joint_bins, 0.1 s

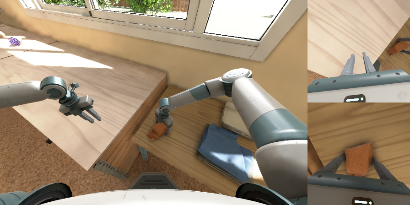R joints 83 19 -122 104 -107 60 -37, 506 -65 13, 0 0 -100, -78 -62 0, 111. L joints 97 73 -108 130 86 -70 72, 449 341 212, 6 -16 -98, 27 -95 17, 32. Torso joints 705. Base. Head 0 49. Camera 133 2 727, 66 0 -75, 0 -100 0

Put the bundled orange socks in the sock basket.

128 128 128 128 128 128 127 216 128 128 128 128 128 128 128 64 128 128 128 128 128 128
